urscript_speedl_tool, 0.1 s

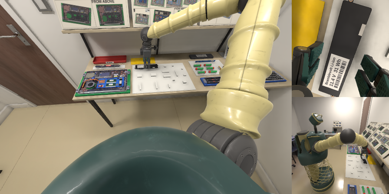R 5 494 715, -1 99 13, 8 13 -99, 70. Base. Head -27 54. Camera 541, 0 81 59, 100 0 0

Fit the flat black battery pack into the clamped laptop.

speedl(in_tool([-0.003, 0.001, 0.027, 0.00, 0.00, 0.00]), a=5)
rq_move(96)
set_base([0.000, 0.000, 0.00])
set_head([0.00, 0.00])
